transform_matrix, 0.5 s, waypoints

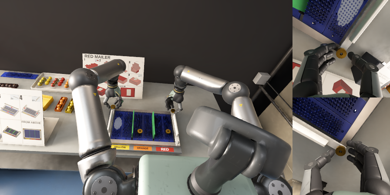R 635 -81 50, -8 0 -100, 80 59 -6, 36, tips 0 -27 144, 23 22 146, 0 26 147, -23 22 146. L 632 310 48, -9 0 -100, -50 86 5, 38, tips 0 27 144, 23 -22 146, 0 -29 147, -23 -22 146. Base. Camera -81 181 806, 73 -8 -68, 0 -99 11
right matrix: -0.591 0.803 -0.077 0.635 0.805 0.593 -0.003 -0.081 0.043 -0.064 -0.997 0.050; gripper: 0.036; thumb: 0.000 -0.027 0.144; index: 0.023 0.022 0.146; middle: 0.000 0.026 0.147; ring: -0.023 0.022 0.146
left matrix: -0.861 -0.500 -0.090 0.632 -0.503 0.865 0.003 0.310 0.077 0.048 -0.996 0.048; gripper: 0.038; thumb: 0.000 0.027 0.144; index: 0.023 -0.022 0.146; middle: 0.000 -0.029 0.147; ring: -0.023 -0.022 0.146
base: 0.000 0.000 0.000

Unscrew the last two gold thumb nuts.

right matrix: 0.312 0.947 -0.079 0.635 0.950 -0.314 -0.004 -0.082 -0.029 -0.073 -0.997 0.048; gripper: 0.032; thumb: 0.000 -0.026 0.145; index: 0.023 0.024 0.146; middle: 0.000 0.025 0.147; ring: -0.023 0.024 0.146
left matrix: -0.909 0.407 -0.090 0.631 0.408 0.913 0.006 0.309 0.085 -0.031 -0.996 0.046; gripper: 0.033; thumb: 0.000 0.026 0.145; index: 0.023 -0.023 0.146; middle: 0.000 -0.024 0.147; ring: -0.023 -0.024 0.146
